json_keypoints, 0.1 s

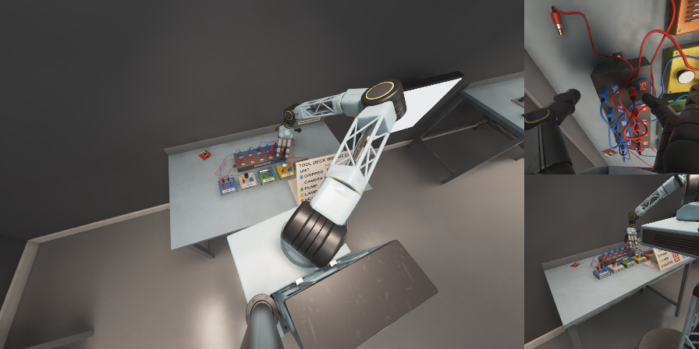R 722 -272 971, 14 13 -98, -92 38 -8, 109, tips 0 -67 176, 30 125 156, 0 65 178, -30 123 159. Camera 3 176 1889, 49 -21 -85, -40 -92 0
{"arm": {"points": [705.2, -287.9, 1088.4, 781.9, -296.8, 976.1, 663.0, -248.0, 965.1], "thumb": [0.0, -67.3, 176.1], "index": [30.3, 125.3, 156.4], "middle": [0.0, 64.9, 178.3], "ring": [-30.3, 122.9, 158.7]}}

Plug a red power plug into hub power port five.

{"arm": {"points": [705.7, -287.1, 1082.2, 782.7, -296.1, 969.9, 663.2, -247.1, 958.9], "thumb": [0.0, -67.7, 176.0], "index": [30.3, 125.1, 156.6], "middle": [0.0, 65.3, 178.2], "ring": [-30.3, 125.7, 155.9]}}
